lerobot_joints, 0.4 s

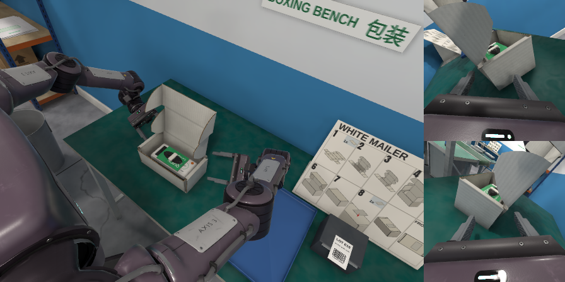R joints 70 8 -111 22 -63 87 145, 542 -30 71, -35 90 -27, 72 44 53, 80. L joints 69 37 -111 36 -70 90 133, 505 245 61, -13 -96 -26, -82 25 -51, 80. Torso joints 715. Base. Camera 137 -300 732, 55 40 -74, 66 -74 9
{"right_j1.pos": 70.3, "right_j2.pos": 7.7, "right_j3.pos": -110.7, "right_j4.pos": 21.8, "right_j5.pos": -63.2, "right_j6.pos": 87.4, "right_j7.pos": 145.3, "right_grip.pos": 73, "left_j1.pos": 69.3, "left_j2.pos": 36.9, "left_j3.pos": -111.4, "left_j4.pos": 36.4, "left_j5.pos": -70.3, "left_j6.pos": 90.3, "left_j7.pos": 132.9, "left_grip.pos": 73, "t1.pos": 715.1, "forward.pos": 0.0, "left.pos": 0.0, "turn_left.pos": 0.0}

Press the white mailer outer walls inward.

{"right_j1.pos": 68.7, "right_j2.pos": 5.5, "right_j3.pos": -109.9, "right_j4.pos": 19.7, "right_j5.pos": -62.8, "right_j6.pos": 86.8, "right_j7.pos": 147.1, "right_grip.pos": 73, "left_j1.pos": 69.3, "left_j2.pos": 37.0, "left_j3.pos": -111.4, "left_j4.pos": 36.4, "left_j5.pos": -70.3, "left_j6.pos": 90.3, "left_j7.pos": 132.9, "left_grip.pos": 73, "t1.pos": 715.1, "forward.pos": 0.0, "left.pos": 0.0, "turn_left.pos": 0.0}
